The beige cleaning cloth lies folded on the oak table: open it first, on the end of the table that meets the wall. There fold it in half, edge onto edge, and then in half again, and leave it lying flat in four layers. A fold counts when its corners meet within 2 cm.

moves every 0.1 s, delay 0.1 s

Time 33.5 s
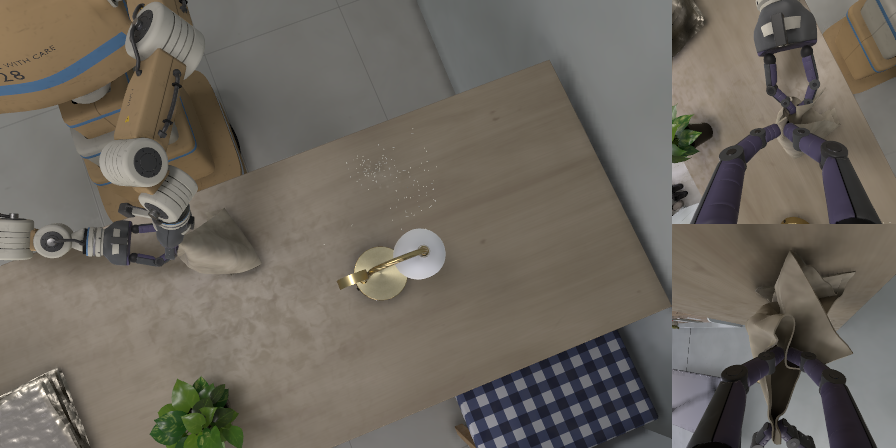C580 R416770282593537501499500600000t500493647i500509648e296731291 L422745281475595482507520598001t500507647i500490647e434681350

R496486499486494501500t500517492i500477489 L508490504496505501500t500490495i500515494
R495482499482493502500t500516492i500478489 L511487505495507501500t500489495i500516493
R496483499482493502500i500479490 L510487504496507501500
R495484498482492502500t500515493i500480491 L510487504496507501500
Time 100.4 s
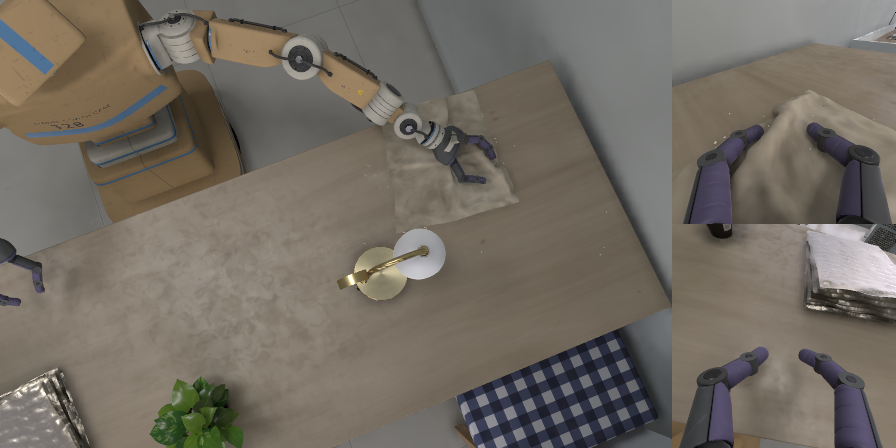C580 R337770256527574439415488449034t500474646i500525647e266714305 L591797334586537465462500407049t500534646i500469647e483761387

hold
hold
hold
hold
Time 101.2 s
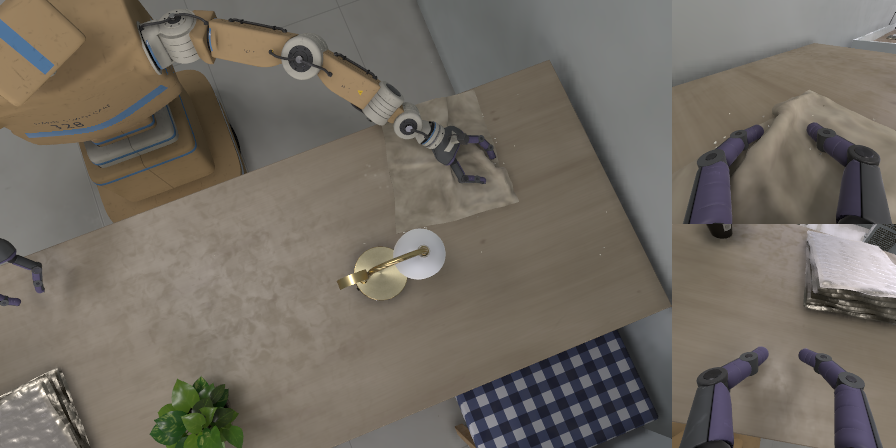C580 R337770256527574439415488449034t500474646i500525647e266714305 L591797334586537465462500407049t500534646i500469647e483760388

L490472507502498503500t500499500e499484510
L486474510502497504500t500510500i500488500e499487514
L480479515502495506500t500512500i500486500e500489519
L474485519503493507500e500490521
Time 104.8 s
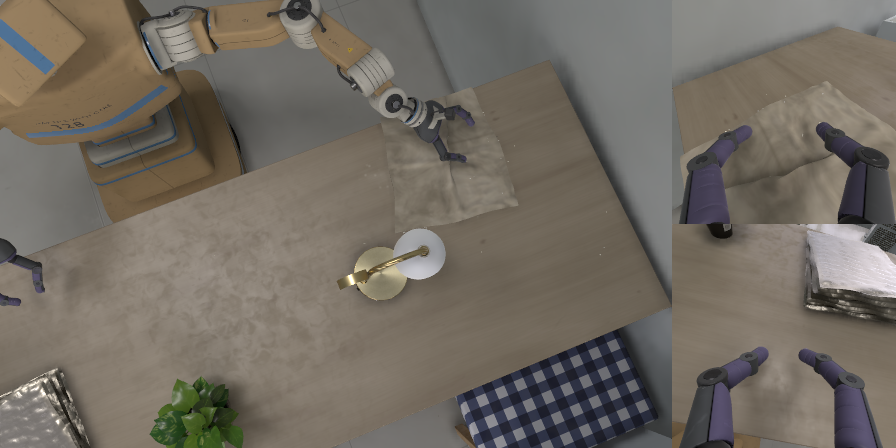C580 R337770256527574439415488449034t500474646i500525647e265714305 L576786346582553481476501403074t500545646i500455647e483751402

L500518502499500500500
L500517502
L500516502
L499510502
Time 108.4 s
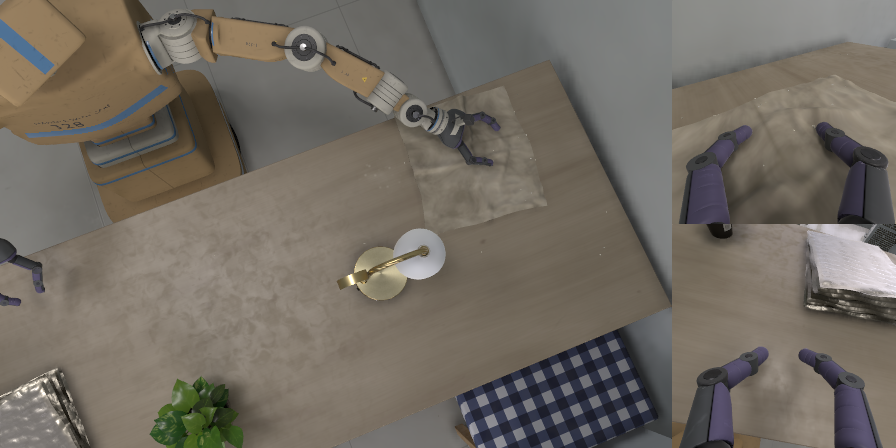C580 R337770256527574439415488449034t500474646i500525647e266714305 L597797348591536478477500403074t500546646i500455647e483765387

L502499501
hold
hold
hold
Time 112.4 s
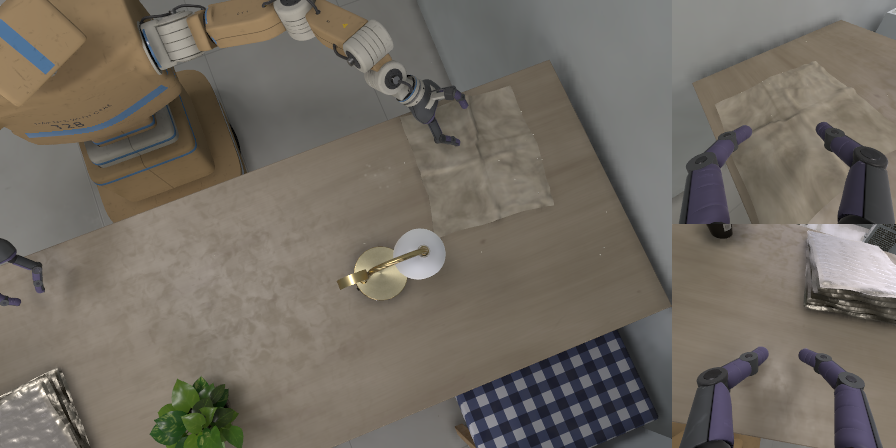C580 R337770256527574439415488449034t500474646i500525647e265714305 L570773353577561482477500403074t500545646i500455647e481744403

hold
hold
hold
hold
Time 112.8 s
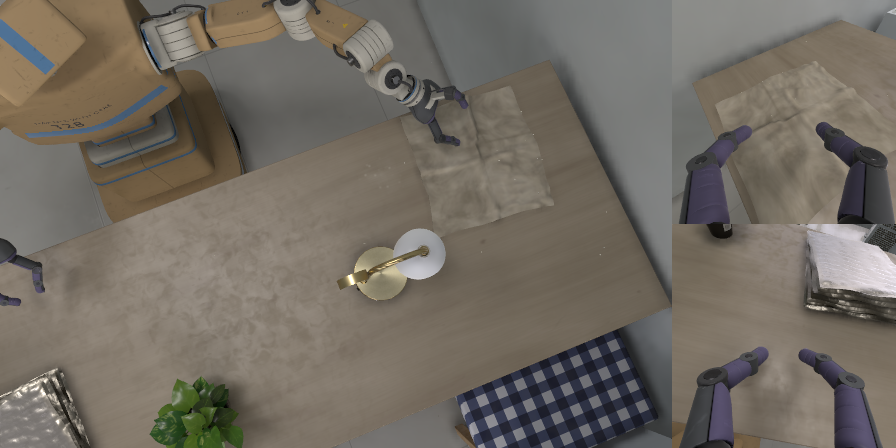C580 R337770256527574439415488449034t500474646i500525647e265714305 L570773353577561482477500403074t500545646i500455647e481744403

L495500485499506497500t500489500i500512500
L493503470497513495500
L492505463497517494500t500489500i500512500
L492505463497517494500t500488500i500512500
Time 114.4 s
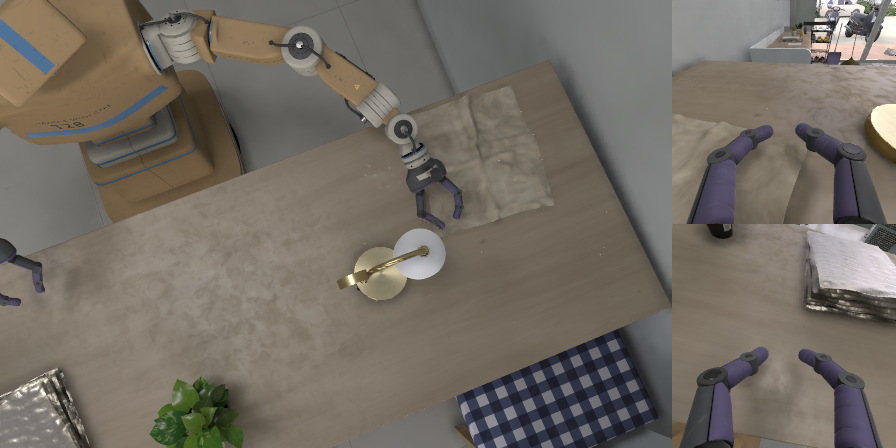C580 R337770256527574439415488449034t500474646i500525647e265714305 L564788296546537419413500450025t500521646i500480646e482761383

hold
L498498502
L498500501
L500509499
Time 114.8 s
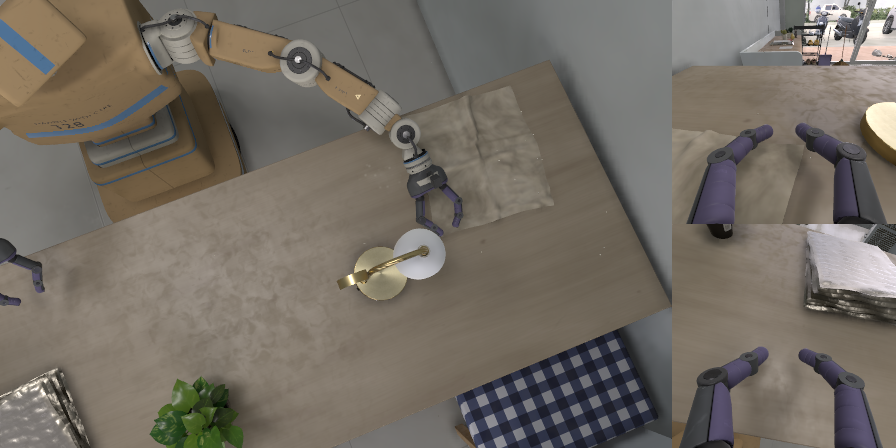C580 R337770256527574439415488449034t500474646i500525647e265714306 L564788296545536418412500452025t500521646i500480646e482761383

L501518497
L500521498501501500500
L498514500
L497506501
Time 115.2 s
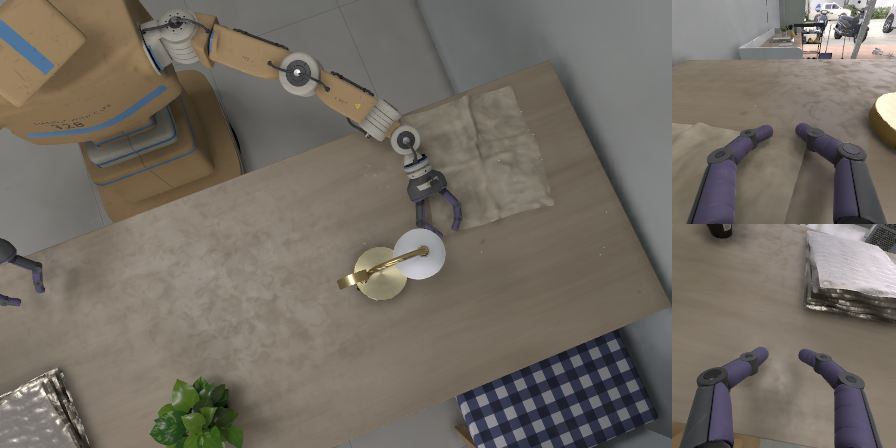C580 R337770256527574439415488449034t500474646i500525647e265714306 L565795295544536418412500452025t500521646i500480646e480768377

hold
hold
hold
hold
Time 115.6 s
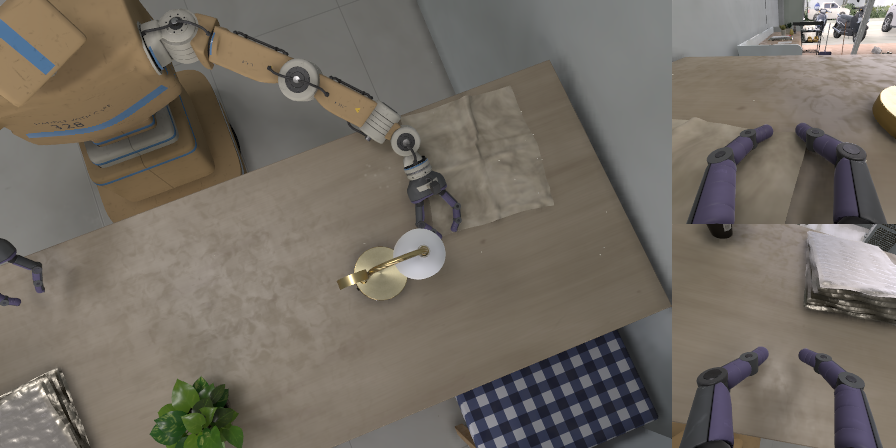C580 R337770256527574439415488449034t500474646i500525647e265714306 L565797295544536418412500452025t500521646i500480646e480768376

hold
hold
hold
hold
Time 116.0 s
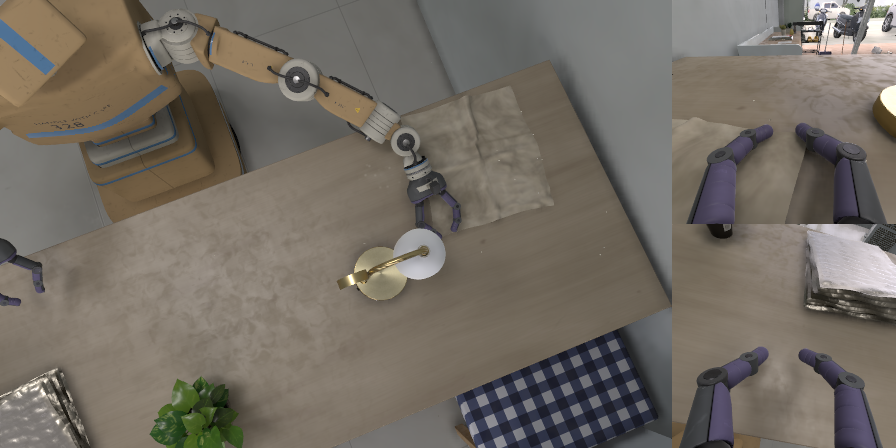C580 R337770256527574439415488449034t500474646i500525647e265714306 L565797294544536418412500452025t500521646i500480646e480768376

L497498502
L497499502
L497500501
L497501501
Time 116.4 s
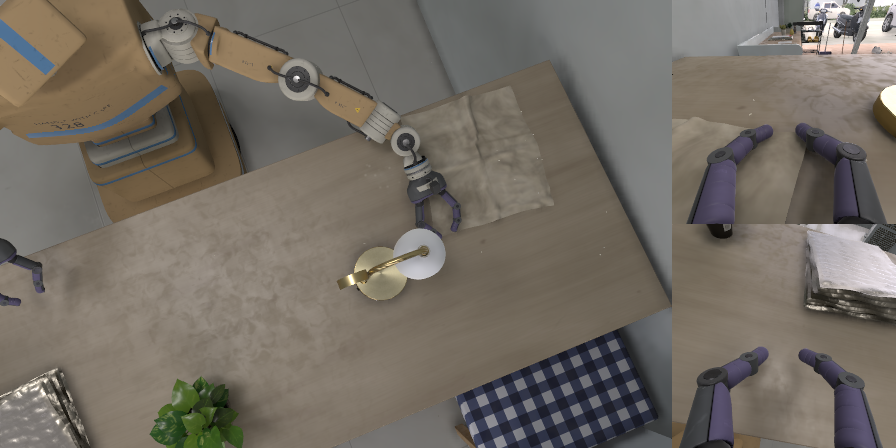C580 R337770256527574439415488449034t500474646i500525647e265714306 L565797295544536418412500452025t500521646i500480646e480769376

L497501501
Li500499501
hold
hold
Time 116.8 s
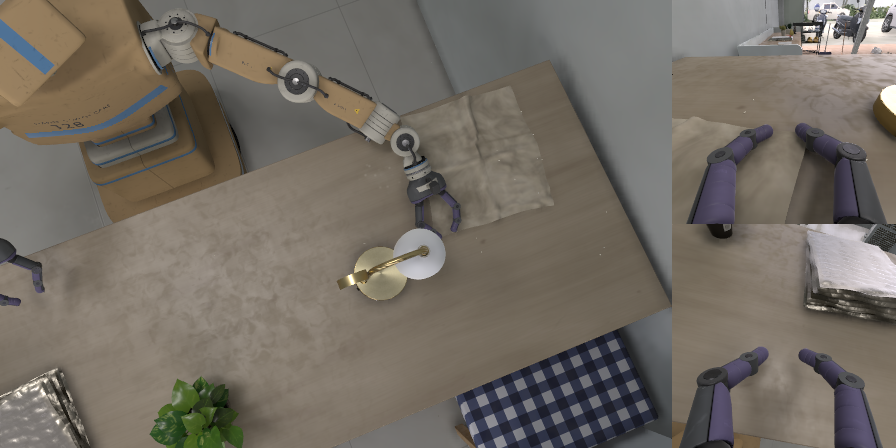C580 R337770256527574439415488449034t500474646i500525647e265713305 L565797294544536418412500453025t500521646i500479646e480769376

hold
hold
hold
Lt500496500i500504500
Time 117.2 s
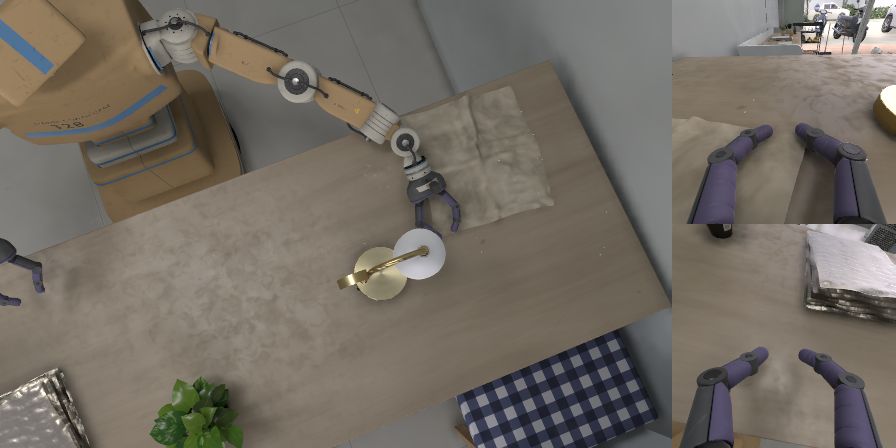C580 R337770256527574439415488449034t500474646i500525647e266714305 L565797294545536418412500452025t500521646i500479647e480769376

Li500505500
Lt500495500i500505500
Lt500495500i500505500
Lt500495500i500505500
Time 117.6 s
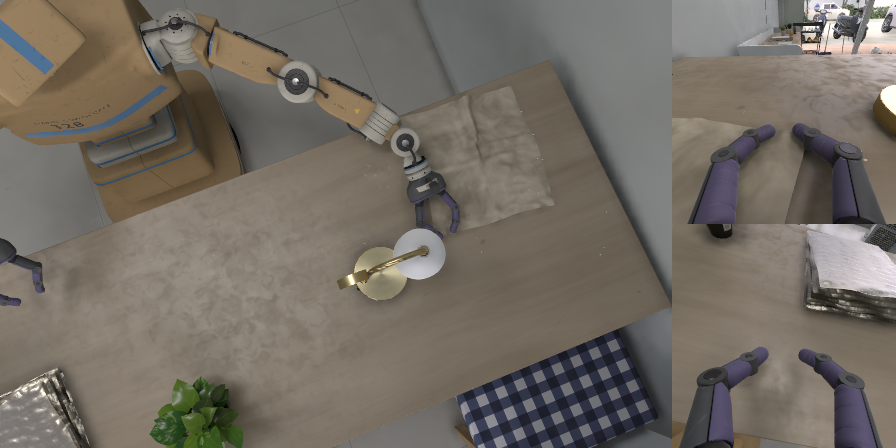C580 R337770256527574439415488449034t500474646i500525647e266714305 L565797294544536418412500453016t500517646i500483647e480769376

Lt500495500i500505500
L497500502t500495500i500505500
Lt500495500i500506500
Lt500495500i500506500
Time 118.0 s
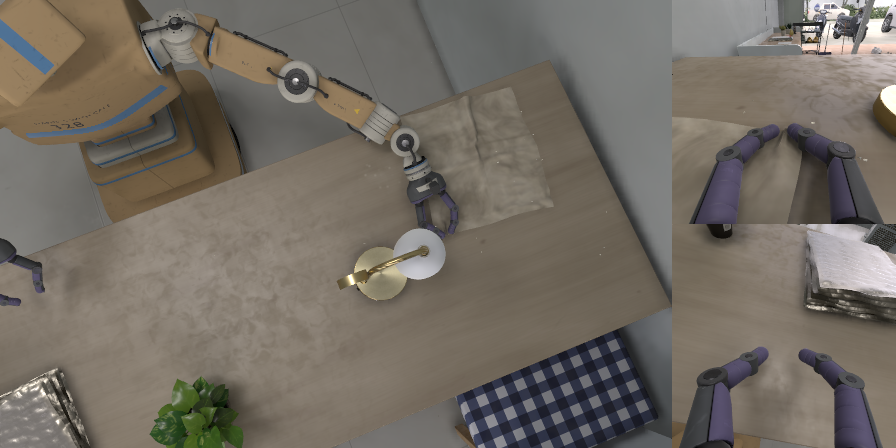C580 R337770256527574439415488449034t500474646i500525647e266714305 L565797295545536418412500452005t500510646i500488647e480769376

Lt500495500i500506500
Lt500495500i500507499
Lt500494499i500508499
Lt500495498i500508497
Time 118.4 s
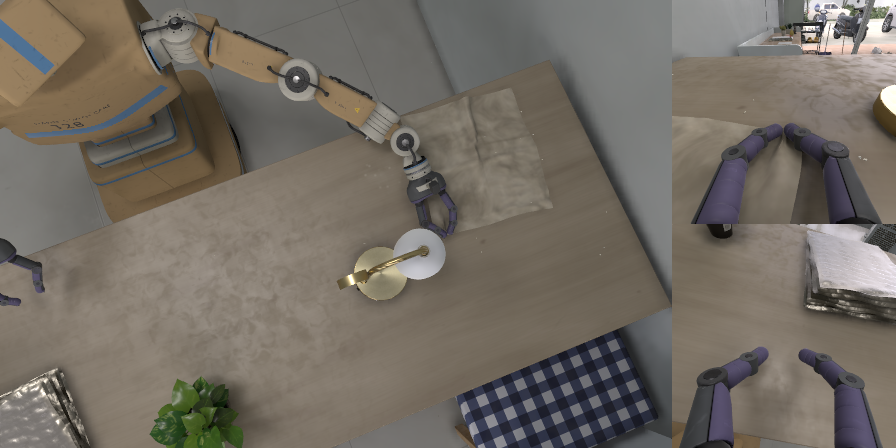C580 R337770256527574439415488449034t500474646i500525647e266714305 L565797295545536418412500452000t500508647i500491648e480769377

Lt500491496i500513494
Li500514494
hold
hold
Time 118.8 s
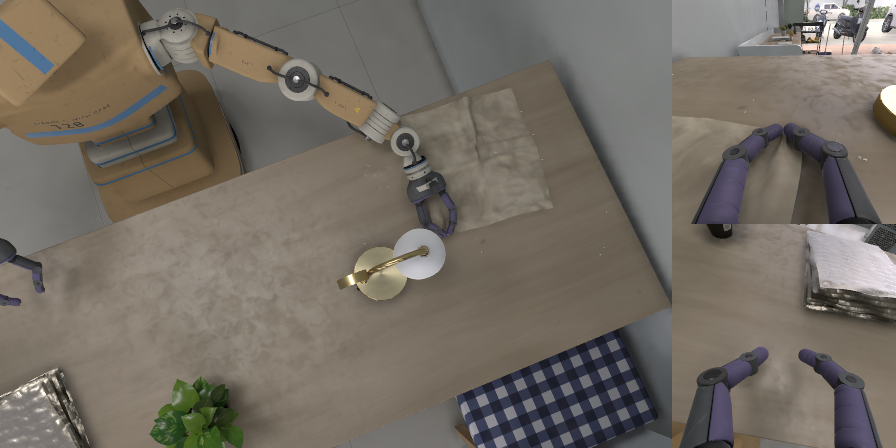C580 R337770256527574439415488449034t500474646i500525647e266714305 L565797295545536418412500452000t500508647i500491648e480769376

hold
hold
hold
hold
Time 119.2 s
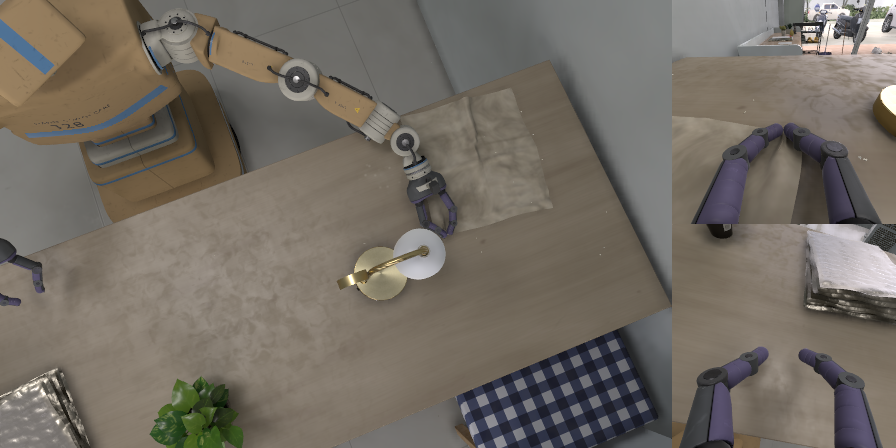C580 R337770256527574439415488449034t500474646i500525647e266714305 L565797295545536418412500452000t500508647i500491648e480769376

hold
hold
hold
hold
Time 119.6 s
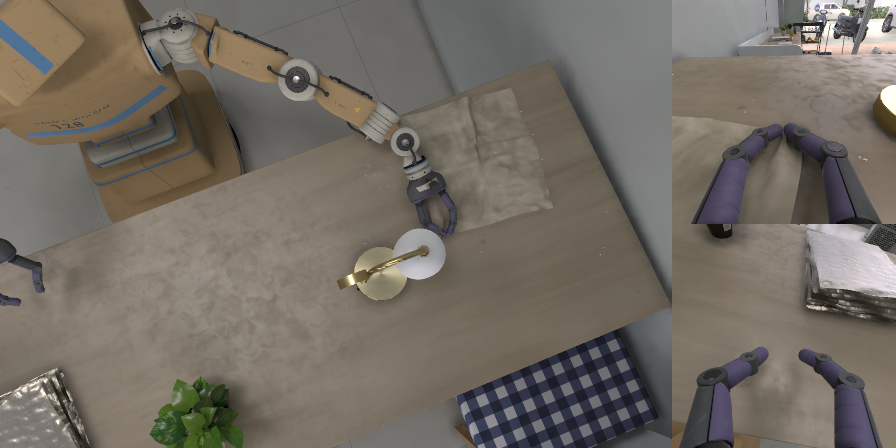C580 R337770256527574439415488449034t500474646i500525647e266714305 L565797295545536418412500452000t500508647i500491648e480769376

hold
hold
hold
hold
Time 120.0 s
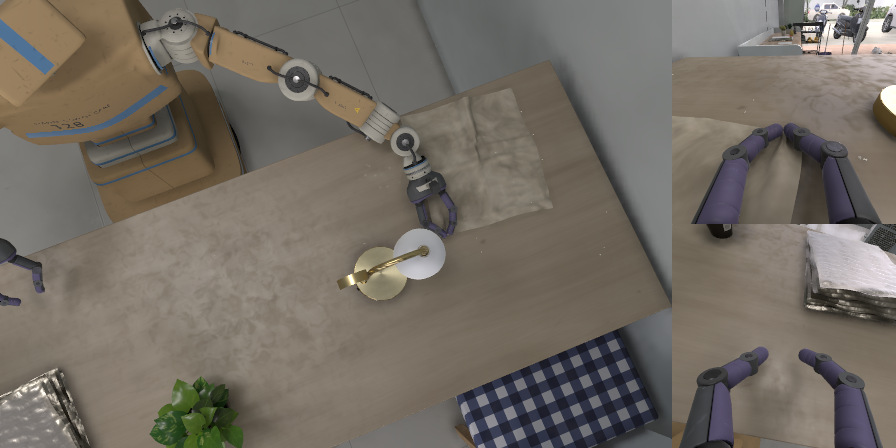C580 R337770256527574439415488449034t500474646i500525647e266714305 L565797295545536418412500452000t500508647i500491648e480769376

hold
hold
hold
hold
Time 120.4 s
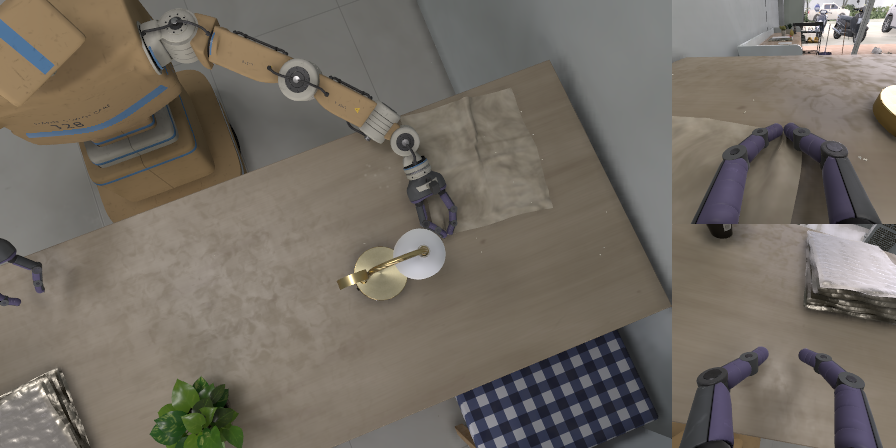C580 R337770256527574439415488449034t500474646i500525647e266714305 L565797295545536418412500452000t500508647i500491648e480769377

hold
hold
hold
hold
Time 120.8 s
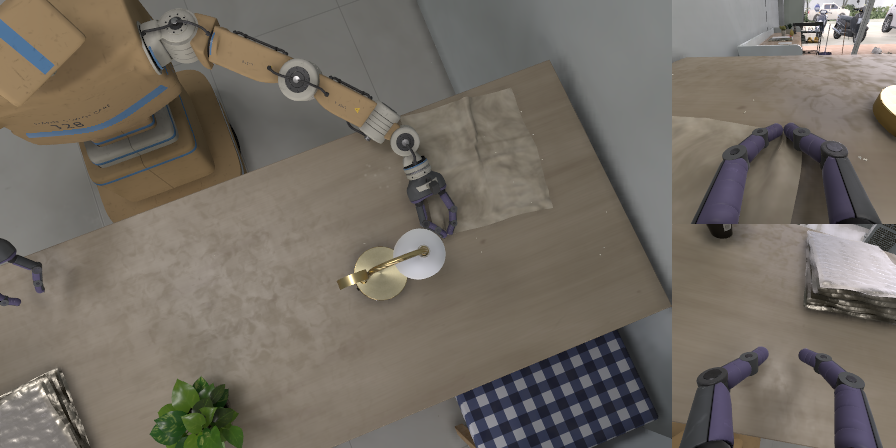C580 R337770256527574439415488449034t500474646i500525647e266714305 L565797295545536418412500452000t500508647i500491648e480769377

hold
hold
hold
hold
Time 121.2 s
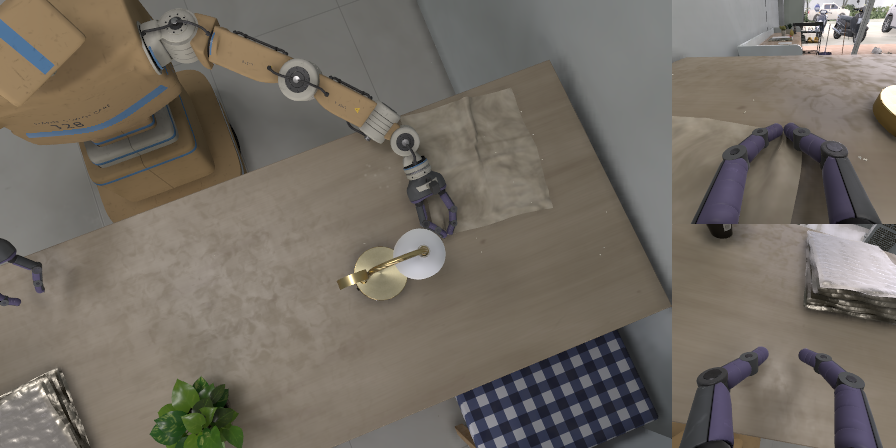C580 R337770256527574439415488449034t500474646i500525647e266714305 L565797295545536418412500452000t500508647i500491648e480769377

hold
hold
hold
hold
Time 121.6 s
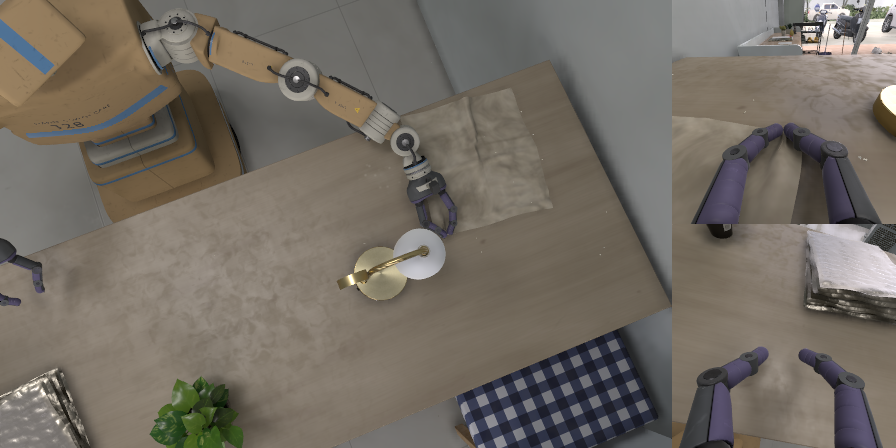C580 R337770256527574439415488449034t500474646i500525647e266714305 L565797295545536418412500452000t500508647i500491648e480769377

hold
hold
hold
hold
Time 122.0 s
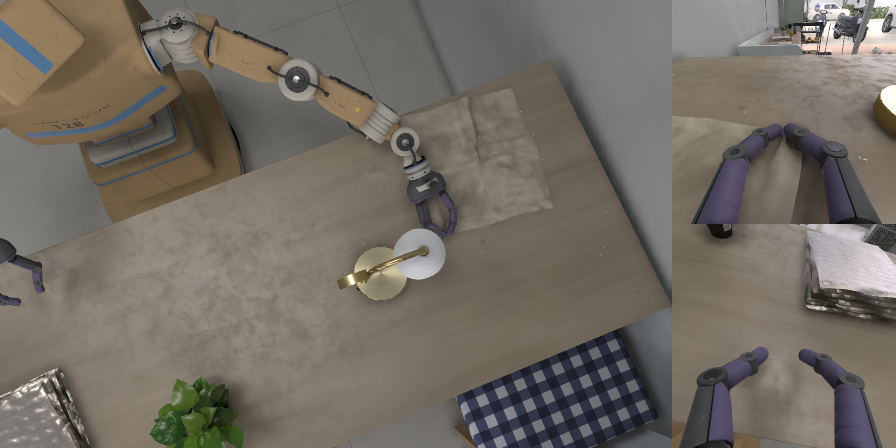C580 R337770256527574439415488449034t500474646i500525647e266714305 L565797295545536418412500452000t500508647i500491648e480769377

hold
hold
hold
hold
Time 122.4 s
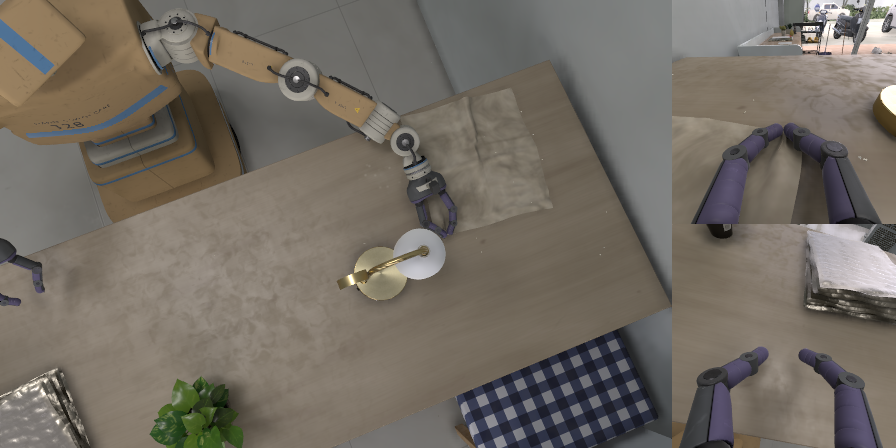C580 R337770256527574439415488449034t500474646i500525647e266714305 L565797295545536418412500452000t500508647i500491648e480769377

hold
hold
hold
hold
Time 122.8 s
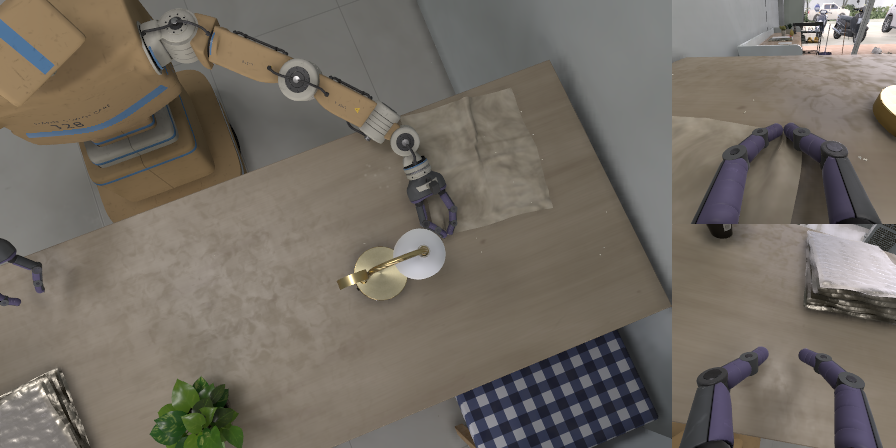C580 R337770256527574439415488449034t500474646i500525647e266714305 L565797295545536418412500452000t500508647i500491648e480769377

hold
hold
hold
L498491503499499500500
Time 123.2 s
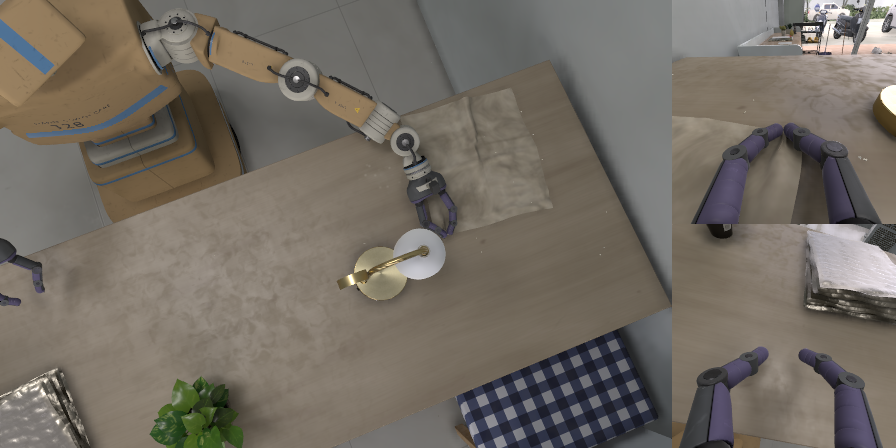C580 R337770256527574439415488449034t500474646i500525647e266714305 L565797295545536418412500452000t500508647i500491648e480769377

L497486504499498500500
L497488504499498499500
hold
hold
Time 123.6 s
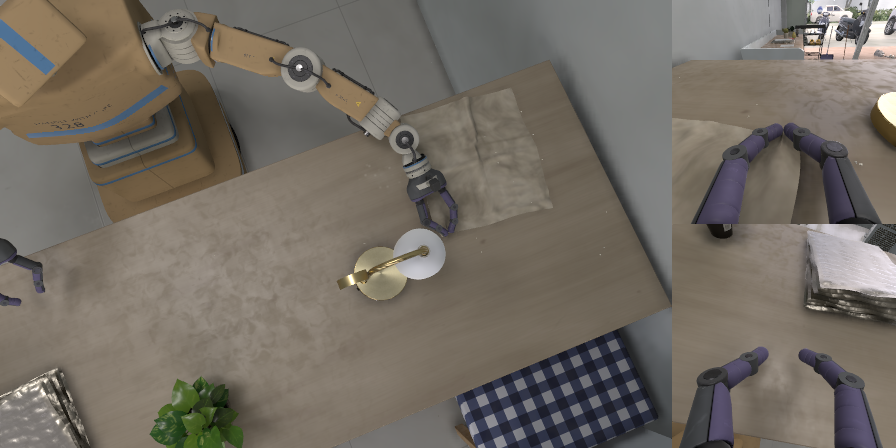C580 R337770256527574439415488449034t500474646i500525647e265714306 L565794295547535419413500451000t500508647i500491648e482765382

L498497501
hold
hold
hold
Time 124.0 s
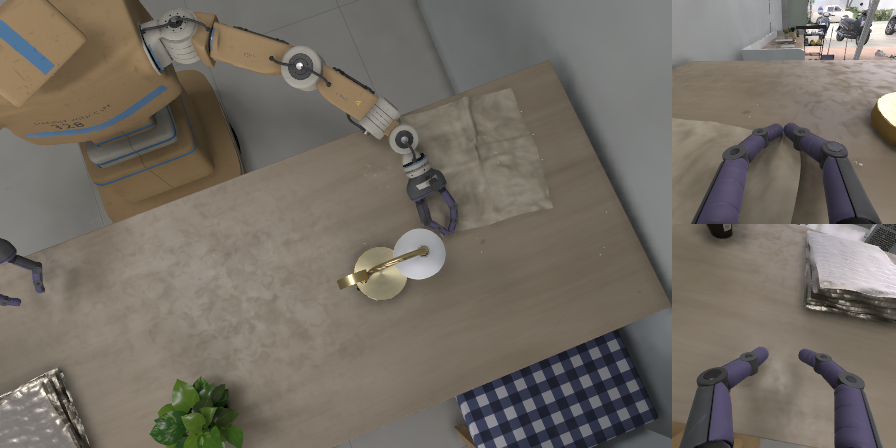C580 R337770256527574439415488449034t500474646i500525647e265714306 L565794295547535419413500451000t500508647i500491648e482765382

hold
hold
hold
L497497502
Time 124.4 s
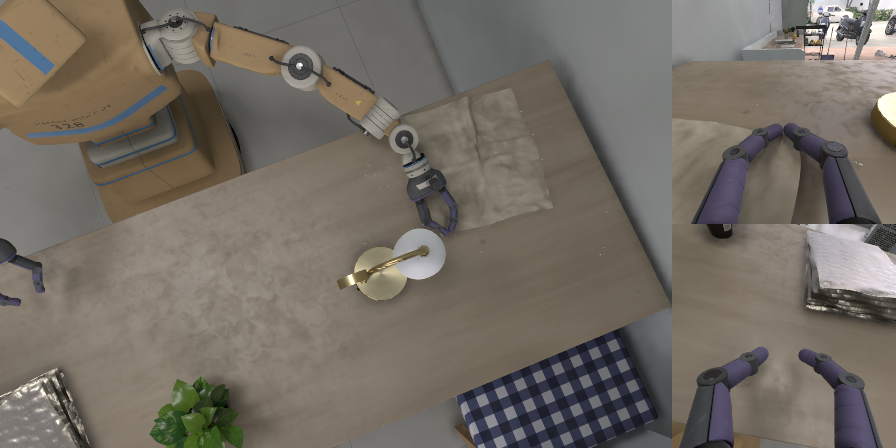C580 R337770256527574439415488449034t500474646i500525647e265714306 L565794295547534418413500451000t500508647i500491648e482765382

hold
hold
hold
hold
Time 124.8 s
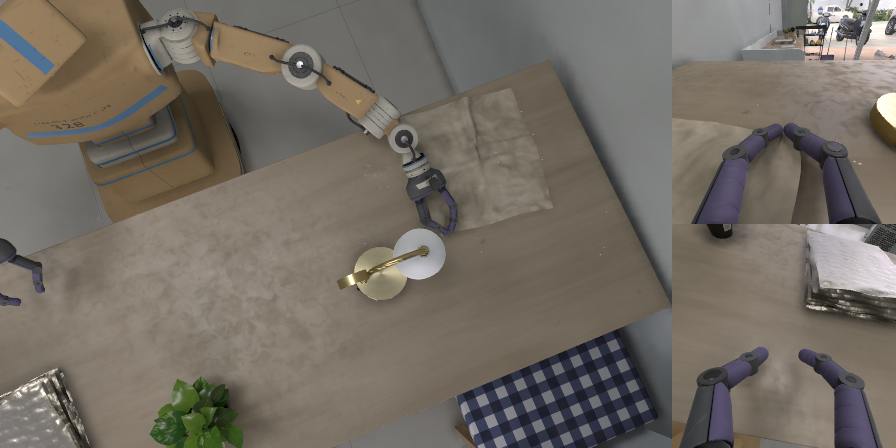C580 R337770256527574439415488449034t500474646i500525647e265714306 L565793296547534418413500451000t500508647i500491648e482765382

hold
L497498501
hold
hold
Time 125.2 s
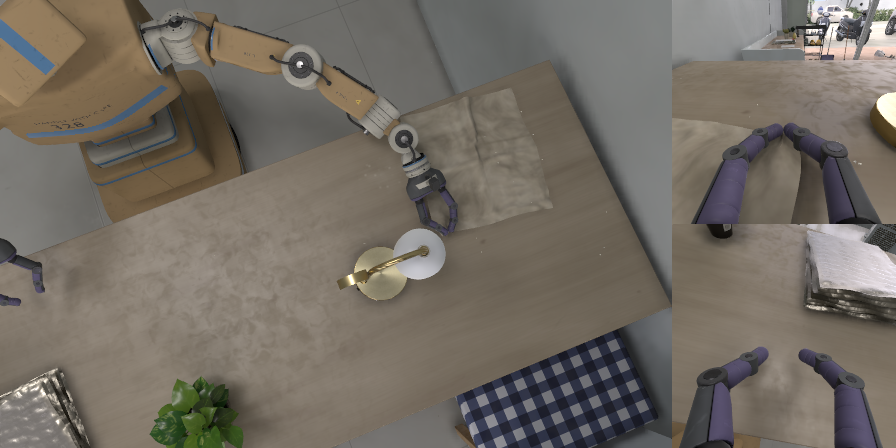C580 R337770256527574439415488449034t500474646i500525647e265714306 L565794296547534418413500451000t500508647i500491648e482765383

hold
hold
hold
hold
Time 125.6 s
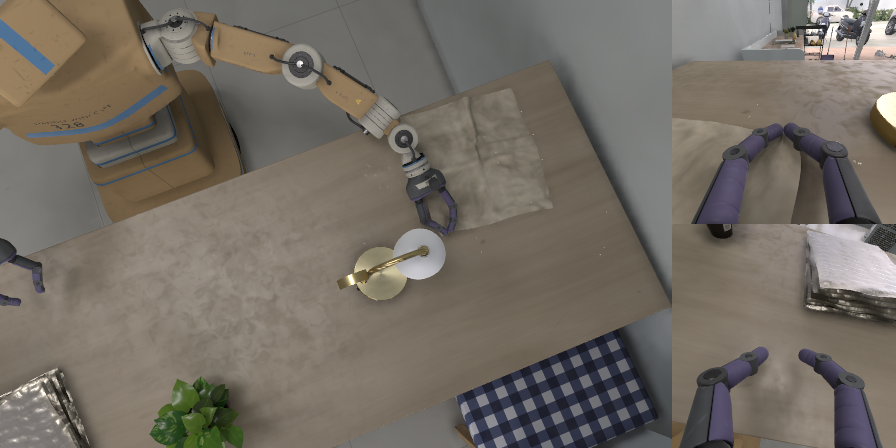C580 R337770256527574439415488449034t500474646i500525647e265714306 L565794296547534418413500451000t500508647i500491648e482765383

hold
hold
hold
hold
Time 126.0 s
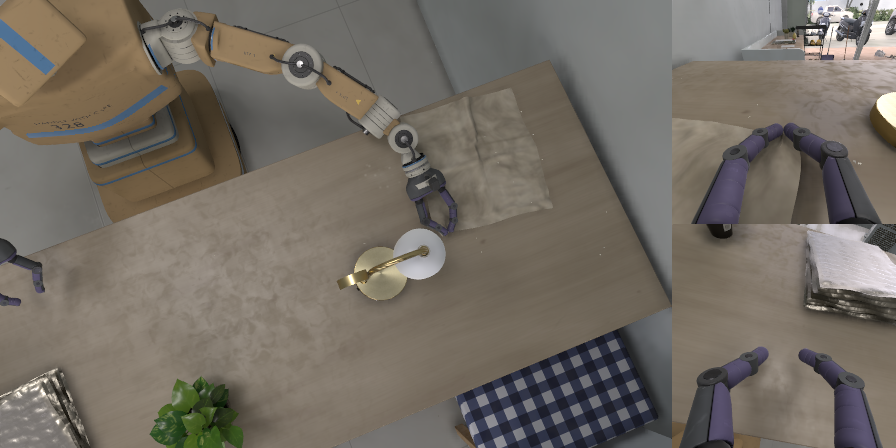C580 R337770256527574439415488449034t500474646i500525647e265714306 L565794296547534418413500451000t500508647i500491648e482765383

hold
hold
hold
hold
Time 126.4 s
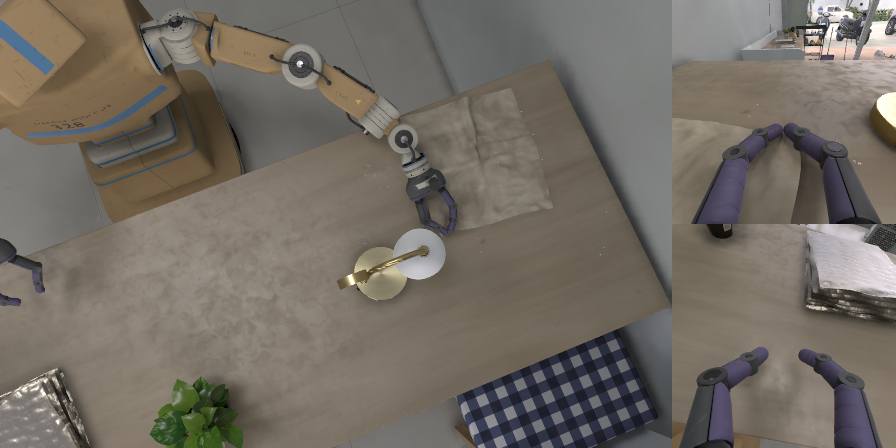C580 R337770256527574439415488449034t500474646i500525647e265714306 L565794296547535418413500451000t500508647i500491648e482765383

hold
hold
hold
hold
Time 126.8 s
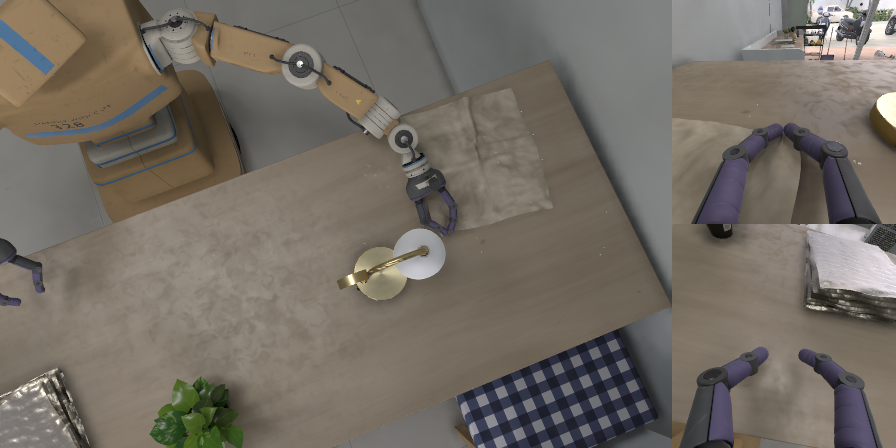C580 R337770256527574439415488449034t500474646i500525647e265714306 L565794296547535418413500451000t500508647i500491648e482765383

hold
hold
hold
hold
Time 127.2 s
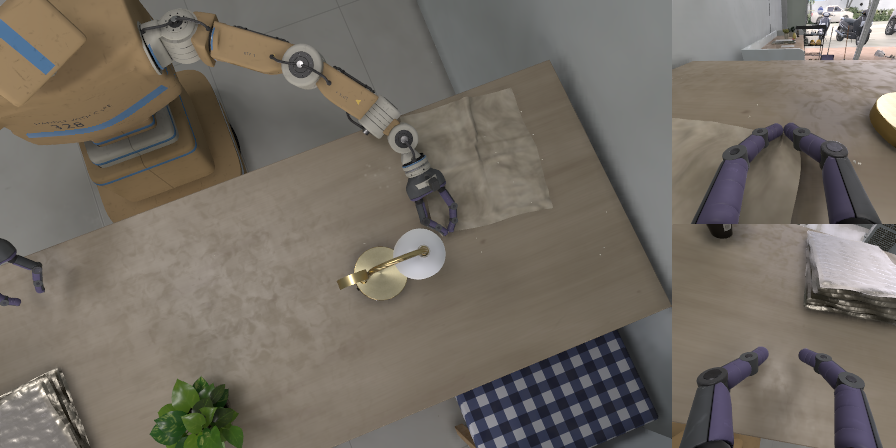C580 R337770256527574439415488449034t500474646i500525647e265714306 L565794296547534418413500451000t500508647i500491648e482765383

hold
hold
hold
hold
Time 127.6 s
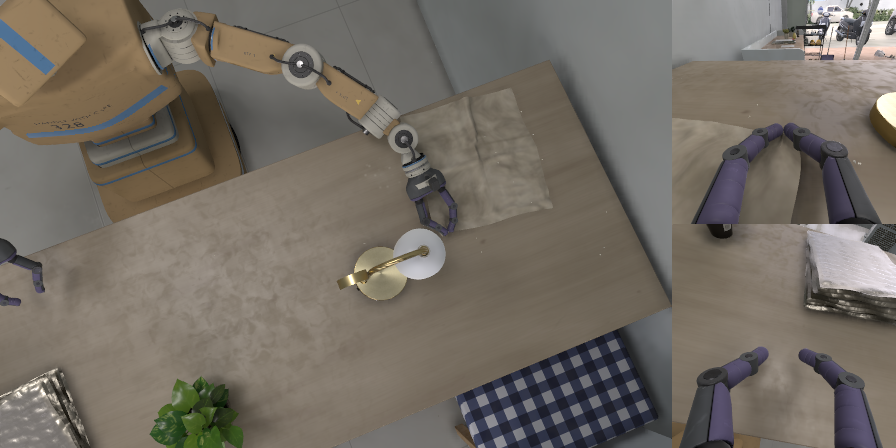C580 R337770256527574439415488449034t500474646i500525647e265714306 L565794296547535418413500451000t500508647i500491648e482765383

hold
hold
hold
hold
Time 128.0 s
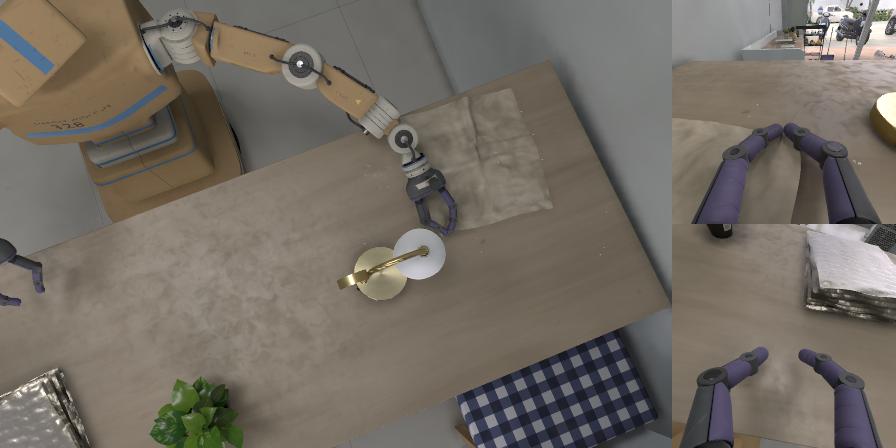C580 R337770256527574439415488449034t500474646i500525647e265714306 L565794296547535418413500451000t500508647i500491648e482765383

hold
hold
hold
hold
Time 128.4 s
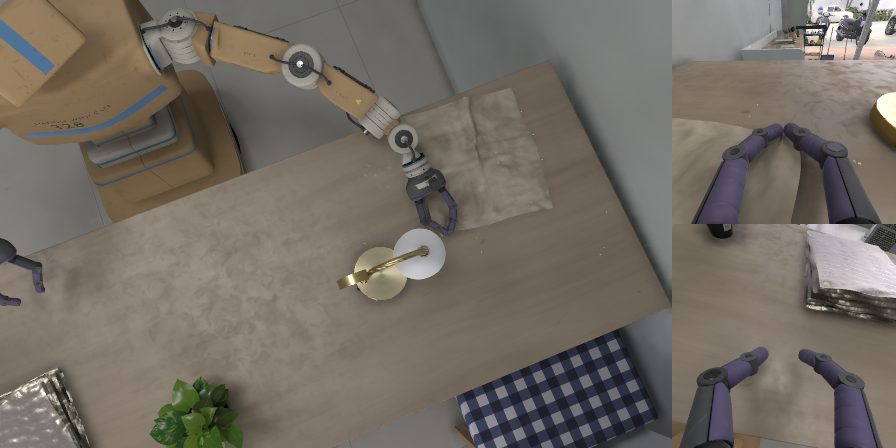C580 R337770256527574439415488449034t500474646i500525647e265714306 L565794296547535418413500451000t500508647i500491648e482765383

hold
hold
hold
hold
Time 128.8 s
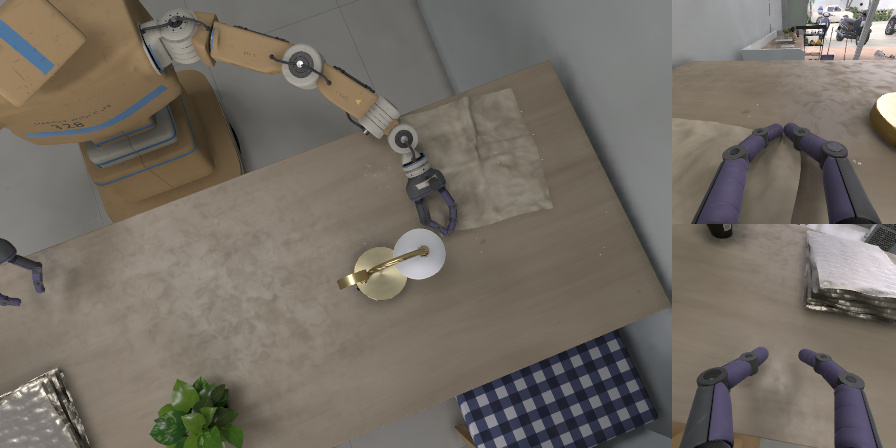C580 R337770256527574439415488449034t500474646i500525647e265714306 L565794296547535418413500451000t500508647i500491648e482765383

hold
hold
hold
hold
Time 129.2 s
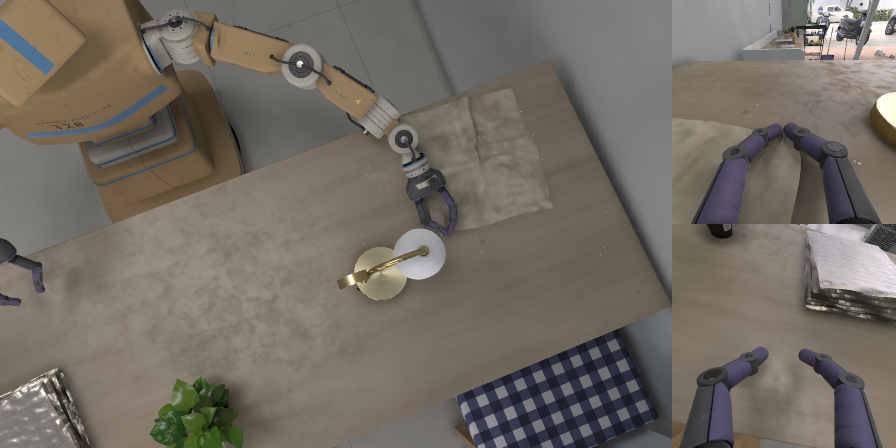C580 R337770256527574439415488449034t500474646i500525647e265714306 L565794296547535418413500451000t500508647i500491648e482765383

hold
hold
hold
hold
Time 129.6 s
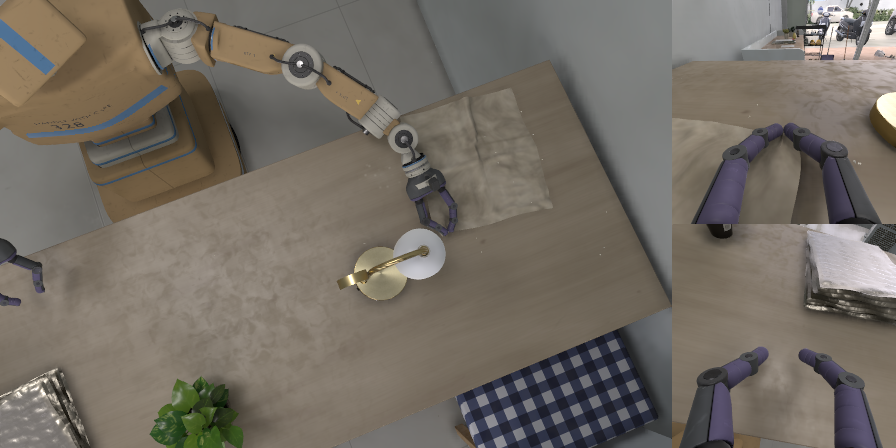C580 R337770256527574439415488449034t500474646i500525647e265714306 L565794296547535418413500451000t500508647i500491648e482765383

hold
hold
hold
hold
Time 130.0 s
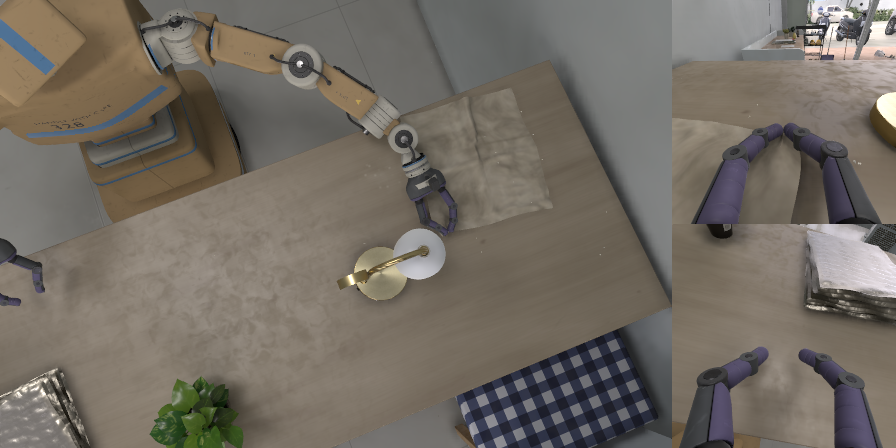C580 R337770256527574439415488449034t500474646i500525647e265714306 L565794296547535418413500451000t500508647i500491648e482765383

hold
hold
hold
hold
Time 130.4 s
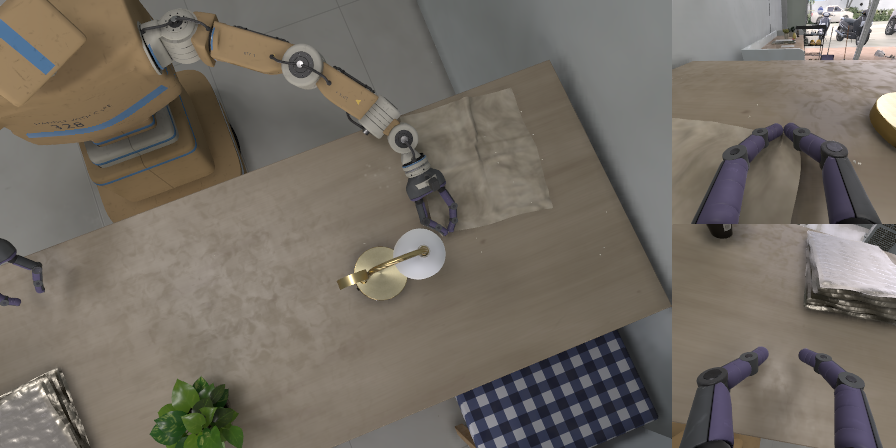C580 R337770256527574439415488449034t500474646i500525647e265714306 L565794296547535418413500451000t500508647i500491648e482765383

hold
hold
hold
hold
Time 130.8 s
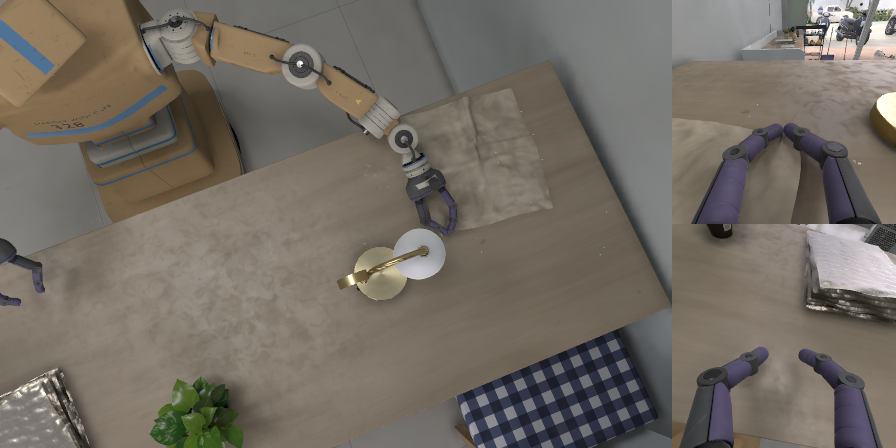C580 R337770256527574439415488449034t500474646i500525647e265714306 L565794296547535418413500451000t500508647i500491648e482765383

hold
hold
hold
hold
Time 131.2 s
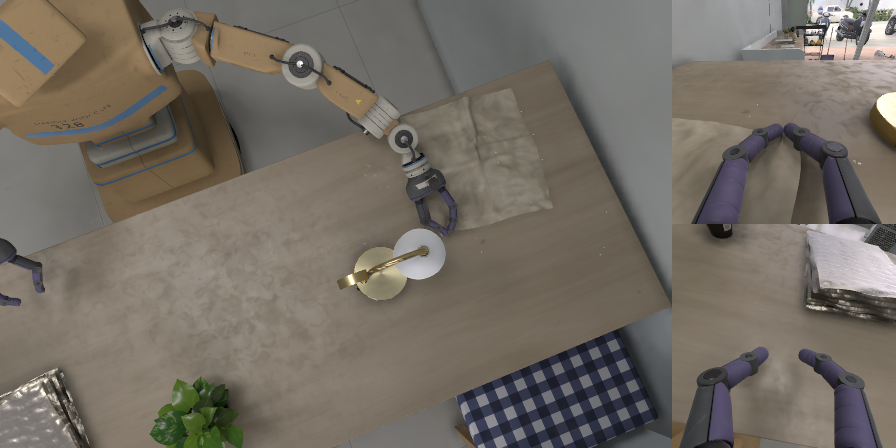C580 R337770256527574439415488449034t500474646i500525647e265714306 L565794296547535418413500451000t500508647i500491648e482765383

hold
hold
hold
hold
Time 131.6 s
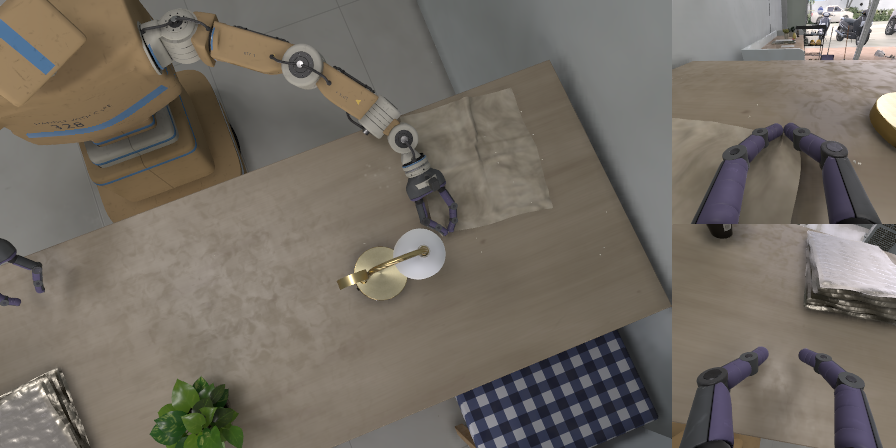C580 R337770256527574439415488449034t500474646i500525647e265714306 L565794296547535418413500451000t500508647i500491648e482765383

hold
hold
hold
hold
